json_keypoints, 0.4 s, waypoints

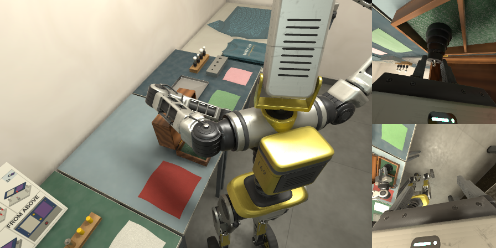R 351 -306 468, 0 0 -100, -1 -100 0, 110. L 381 108 93, 69 13 -71, -20 98 0, 35. Base. Camera -366 358 910, 67 -12 -73, -25 -97 -6
{"right": {"points": [350.8, -305.6, 587.9, 351.1, -240.8, 467.8, 350.2, -370.8, 468.0]}, "left": {"points": [298.3, 91.5, 178.2, 375.8, 134.6, 92.8, 386.5, 80.8, 93.1]}, "base": [0.0, 0.0, 0.000]}

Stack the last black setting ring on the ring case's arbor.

{"right": {"points": [350.6, -305.7, 587.9, 349.9, -240.9, 467.8, 350.8, -370.9, 468.0]}, "left": {"points": [298.6, 91.5, 171.8, 376.9, 129.9, 86.4, 385.8, 85.9, 86.6]}, "base": [0.0, 0.0, 0.001]}
